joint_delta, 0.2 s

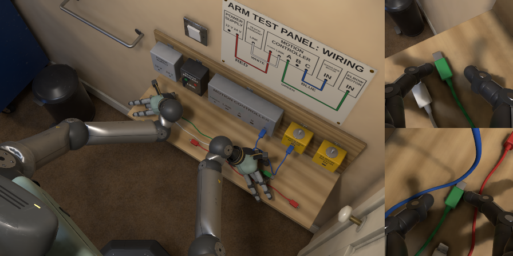R joints 42 0 -65 52 39 -85 152, 686 -131 22, 42 -54 -73, -75 -66 6, 38, tips 0 -29 145, 23 103 129, 0 27 147, -23 103 129. L joints 36 22 -61 66 63 -94 139, 619 354 21, 20 65 -73, 94 -35 -5, 38, tips 0 29 145, 23 -102 129, 0 -27 147, -23 -102 129. Torso joints 821. Base. Camera 227 -324 1395, 26 33 -91, 71 -70 -5

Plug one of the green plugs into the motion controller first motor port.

R498491507483506513492501t500500500i500500500m500500500r500500500 L494493509492496512500499t500501499i500500500m500500500r500500500 B500500500
